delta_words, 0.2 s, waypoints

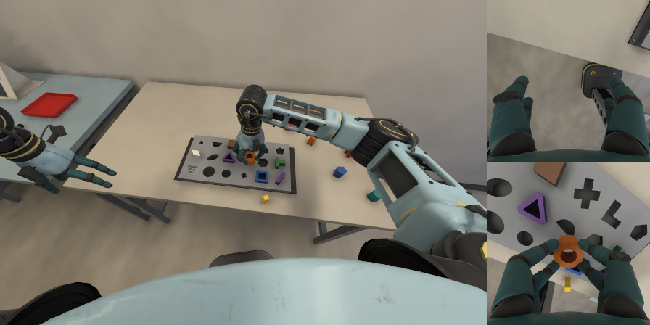R 22 476 343, 1 100 -1, 92 0 40, 26, tips 19 -21 130, 19 21 130, -19 21 130, -19 -21 131. L -435 396 201, 0 100 0, 99 0 13, 112, tips 19 66 131, 19 -66 131, -19 -66 131, -19 66 131. Base. Camera 561, 0 83 55, 100 0 0

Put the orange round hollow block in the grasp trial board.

R left 81 near 13 cw 1 close 15t500508498i500486495m500486495r500514495 L right 0 tipaway 0 B500500500
